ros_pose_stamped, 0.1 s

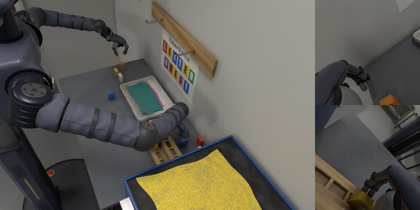R 475 -182 55, 1 15 -99, -100 -1 -1, 27, tips 14 26 124, 24 67 125, 6 68 125, -10 40 63, -21 39 59. L 522 475 121, 0 0 -100, -100 -5 0, 32, tips 15 -23 124, 24 -71 125, 6 -71 126, -10 -40 66, -21 -39 59. Base. Camera 179 -794 1011, 30 63 -72, 92 -40 4
right_pose: {position: {x: 0.4745, y: -0.1824, z: 0.0550}, orientation: {x: -0.710, y: 0.700, z: 0.052, w: 0.056}}
right_gripper: {position: 0.0269}
right_thumb: {thumb_x: 0.0145, thumb_y: 0.0256, thumb_z: 0.1242}
right_index: {index_x: 0.0238, index_y: 0.0674, index_z: 0.1251}
right_middle: {middle_x: 0.0061, middle_y: 0.0676, middle_z: 0.1253}
right_ring: {ring_x: -0.0098, ring_y: 0.0402, ring_z: 0.0631}
right_little: {little_x: -0.0212, little_y: 0.0389, little_z: 0.0586}
left_pose: {position: {x: 0.5218, y: 0.4754, z: 0.1211}, orientation: {x: 0.726, y: -0.688, z: 0.001, w: 0.000}}
left_gripper: {position: 0.0324}
left_thumb: {thumb_x: 0.0150, thumb_y: -0.0233, thumb_z: 0.1244}
left_index: {index_x: 0.0238, index_y: -0.0707, index_z: 0.1255}
left_middle: {middle_x: 0.0064, middle_y: -0.0707, middle_z: 0.1256}
left_ring: {ring_x: -0.0097, ring_y: -0.0399, ring_z: 0.0657}
left_little: {little_x: -0.0210, little_y: -0.0390, little_z: 0.0594}
base: {forward: 0.0000, left: 0.0000, turn_left: 0.000}

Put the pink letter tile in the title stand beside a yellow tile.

right_pose: {position: {x: 0.4740, y: -0.1831, z: 0.0609}, orientation: {x: -0.710, y: 0.700, z: 0.052, w: 0.056}}
right_gripper: {position: 0.0270}
right_thumb: {thumb_x: 0.0146, thumb_y: 0.0252, thumb_z: 0.1243}
right_index: {index_x: 0.0238, index_y: 0.0675, index_z: 0.1251}
right_middle: {middle_x: 0.0061, middle_y: 0.0675, middle_z: 0.1252}
right_ring: {ring_x: -0.0098, ring_y: 0.0402, ring_z: 0.0651}
right_little: {little_x: -0.0208, little_y: 0.0393, little_z: 0.0597}
left_pose: {position: {x: 0.5216, y: 0.4752, z: 0.1211}, orientation: {x: 0.726, y: -0.688, z: 0.001, w: 0.000}}
left_gripper: {position: 0.0318}
left_thumb: {thumb_x: 0.0151, thumb_y: -0.0233, thumb_z: 0.1244}
left_index: {index_x: 0.0238, index_y: -0.0705, index_z: 0.1251}
left_middle: {middle_x: 0.0064, middle_y: -0.0708, middle_z: 0.1256}
left_ring: {ring_x: -0.0098, ring_y: -0.0400, ring_z: 0.0654}
left_little: {little_x: -0.0208, little_y: -0.0390, little_z: 0.0595}
base: {forward: 0.0001, left: 0.0000, turn_left: 0.000}
